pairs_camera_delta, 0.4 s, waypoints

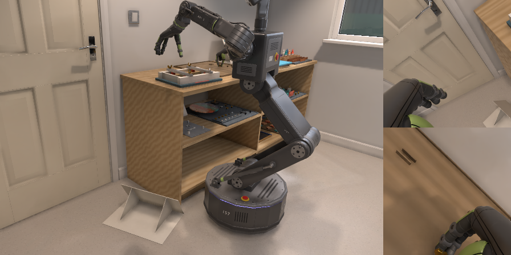R 231 -508 2406, -3 93 36, -82 -23 52, 7, tips 15 35 124, 24 55 126, 6 58 126, -10 41 58, -21 40 53. L -99 -351 1407, -4 93 36, 83 23 -50, 96, tips 15 12 123, 21 -106 124, 4 -106 125, -13 -107 122, -28 -104 102. Base. Camera 1254, 3 -93 -37

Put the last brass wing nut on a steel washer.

R: position x=-9 y=-19 z=-52 rotation rx=+0.2 ry=-4.5 rz=-1.7 grip=-7 thumb thumb_x=+0 thumb_y=+9 thumb_z=-3 index index_x=+0 index_y=-3 index_z=-1 middle middle_x=+0 middle_y=-7 middle_z=-3 ring ring_x=-1 ring_y=+2 ring_z=-2 little little_x=+0 little_y=+1 little_z=-1 | L: position x=+0 y=+0 z=+0 rotation rx=+0.1 ry=+0.0 rz=+0.0 | base forward=+0 left=+0 turn_left=+0.0
